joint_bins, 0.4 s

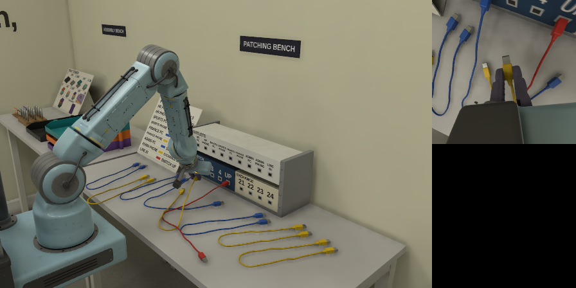R joints 4 45 14 119 -19 -17 0, 592 109 832, 48 30 -83, 53 -85 0, 14. Torso joints 513. Base. Camera -251 -969 1446, 62 71 -33, 75 -66 0

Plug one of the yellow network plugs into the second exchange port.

148 125 115 126 143 127 138 28 128 128 128 128
